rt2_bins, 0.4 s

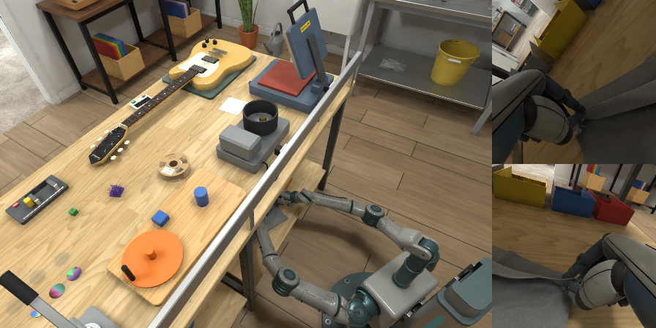R 745 100 268, 15 39 -91, 99 0 16, 0, tips 17 43 122, 24 53 121, 6 47 122, -8 29 64, -17 31 56. L 728 352 265, 2 17 -99, -96 -29 -7, 0, tips 19 -50 119, 26 -59 122, 5 -44 119, -8 -28 64, -17 -31 56. Camera -66 728 1782, 58 -32 -75, -53 -85 -4

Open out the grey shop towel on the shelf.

0 139 131 116 134 133 128 254 128 128 128 128 128 128 128 128 128 128 128 128 128 128 128 136 131 117 128 130 128 255 128 128 128 128 128 128 128 128 128 128 128 128 128 128 128
